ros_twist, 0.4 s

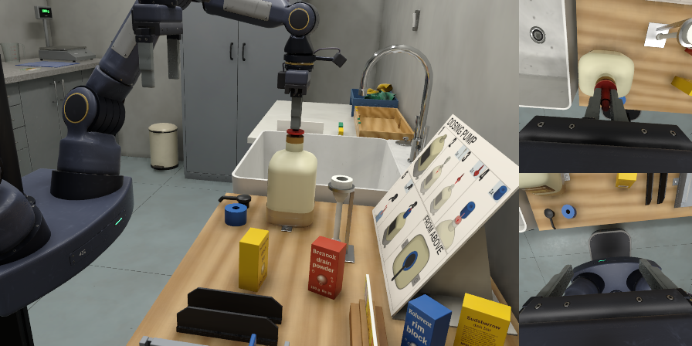R 307 31 353, 0 0 -100, 0 -100 0, 110. L 539 242 235, 0 0 -100, 0 -100 0, 14. Base. Camera 618 -718 454, -15 93 -34, 98 17 3

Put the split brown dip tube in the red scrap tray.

right_twist: {linear: {x: 0.000, y: 0.000, z: 0.000}, angular: {x: 0.00, y: 0.00, z: 0.00}}
right_gripper: {position: 0.110}
left_twist: {linear: {x: 0.000, y: -0.001, z: 0.035}, angular: {x: 0.00, y: 0.00, z: 0.00}}
left_gripper: {position: 0.000}
cmd_vel: {linear: {x: 0.000, y: 0.000}, angular: {z: 0.000}}
